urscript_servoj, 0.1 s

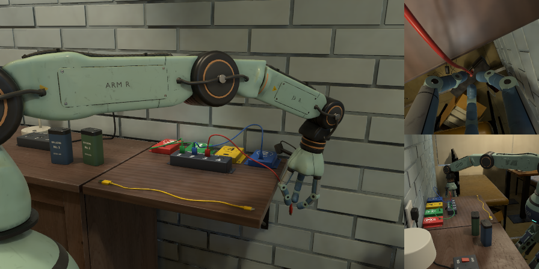R joints 45 75 30 15 76 14, 467 -459 750, 1 19 -98, 44 -88 -16, 19, tips 0 -17 147, 15 9 146, -15 9 146. Torso joints 229. Base. Camera -418 -411 1159, 94 22 -26, 23 -97 1
servoj([0.7869, 1.3062, 0.5192, 0.2678, 1.3344, 0.2431])
rq_move(222)
set_thumb([0.000, -0.017, 0.147])
set_index([0.015, 0.009, 0.146])
set_middle([-0.015, 0.009, 0.146])
set_torso([0.229])
set_base([0.000, 0.000, 0.0000])

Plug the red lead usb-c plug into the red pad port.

servoj([0.7838, 1.3215, 0.5202, 0.2691, 1.3179, 0.2415])
rq_move(220)
set_middle([-0.015, 0.009, 0.147])
